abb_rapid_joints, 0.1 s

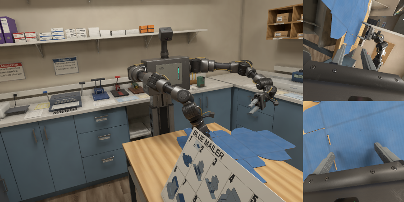R joints 91 -4 -129 32 -36 47 -108, 724 -26 37, 7 46 -89, 99 -15 -1, 110. L joints 84 59 -107 72 -11 57 -25, 620 351 117, 24 -91 -35, 12 -33 94, 43. Torso joints 764. Base. Camera 1621 -594 594, -92 27 -29, 30 95 -8
T_ROB_R: MoveAbsJ [90.9,-3.6,-129.2,32.2,-35.6,46.9,-108.1], vmax, fine, tool0;
T_ROB_R: g_MoveTo 110.0;
T_ROB_L: MoveAbsJ [84.3,59.1,-107.2,72.4,-11.0,57.0,-24.7], vmax, fine, tool0;
T_ROB_L: g_MoveTo 43.0;
Set_torso [764.0];
Set_base [0.0,0.0,0.0];

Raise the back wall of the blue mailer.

T_ROB_R: MoveAbsJ [90.5,-4.1,-129.7,30.9,-35.1,47.3,-107.9], vmax, fine, tool0;
T_ROB_L: MoveAbsJ [83.5,58.9,-106.7,71.6,-10.4,57.6,-24.7], vmax, fine, tool0;
T_ROB_L: g_MoveTo 39.9;
